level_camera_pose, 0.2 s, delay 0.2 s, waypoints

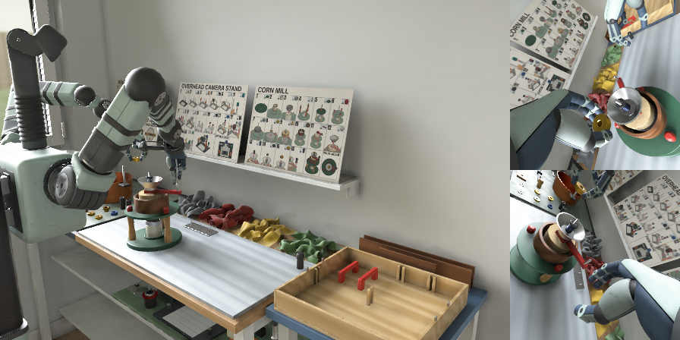R -261 374 1350, 0 100 0, 2 0 100, 39, tips 13 13 105, 20 65 106, 5 65 105, -8 34 55. L -426 339 1504, -1 100 0, -98 -1 -21, 22, tips 13 -21 104, 20 -55 105, 5 -56 105, -8 -36 47. Base. Camera 657, 0 25 97, 100 1 0
R435593588500600500502500600039t500500500i500500500m500500500r500500500 L394585626499600500402499479022t500500500i500500500m500500500r500500500 B500500500

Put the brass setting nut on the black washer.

R435593587500600500502500600039m500499500r500500499 L406588619500600500402500479007t501485495i499508498m500508497
